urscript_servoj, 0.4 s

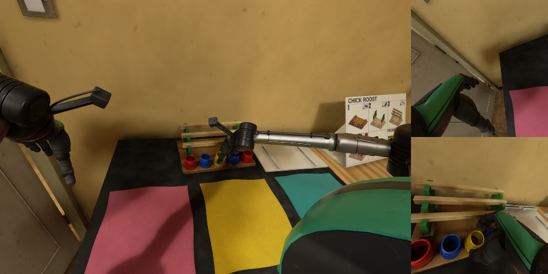R joints 38 90 -50 112 38 -56 108, 499 -466 857, 29 15 -95, 53 -84 3, 53, tips 15 13 125, 24 81 126, 6 80 126, -10 40 66, -21 39 60. L joints 61 2 -40 100 13 -110 43, 538 -14 1006, 0 0 -100, -100 0 0, 96, tips 15 12 123, 21 -106 124, 4 -106 125, -13 -107 122, -28 -104 102. Torso joints 232. Base. Head -38 28. Camera 134 -56 1302, 62 -54 -56, -61 -79 8
servoj([0.6658, 1.5639, -0.8667, 1.9594, 0.6619, -0.9829, 1.8782]) # right
rq_move(115) # right
set_thumb([0.015, 0.013, 0.125]) # right
set_index([0.024, 0.081, 0.126]) # right
set_middle([0.006, 0.080, 0.126]) # right
set_ring([-0.010, 0.040, 0.066]) # right
set_little([-0.021, 0.039, 0.060]) # right
servoj([1.0602, 0.0409, -0.7008, 1.7415, 0.2212, -1.9217, 0.7524]) # left
rq_move(0) # left
set_thumb([0.015, 0.012, 0.123]) # left
set_index([0.021, -0.106, 0.124]) # left
set_middle([0.004, -0.106, 0.125]) # left
set_ring([-0.013, -0.107, 0.122]) # left
set_little([-0.028, -0.104, 0.102]) # left
set_torso([0.232])
set_base([0.000, 0.000, 0.0000])
set_head([-0.6622, 0.4898])

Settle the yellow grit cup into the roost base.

servoj([0.6610, 1.5540, -0.8701, 1.9531, 0.6486, -0.9798, 1.8853]) # right
rq_move(121) # right
set_thumb([0.015, 0.016, 0.125]) # right
set_index([0.024, 0.078, 0.126]) # right
set_middle([0.006, 0.077, 0.126]) # right
set_ring([-0.010, 0.041, 0.065]) # right
set_little([-0.021, 0.039, 0.059]) # right
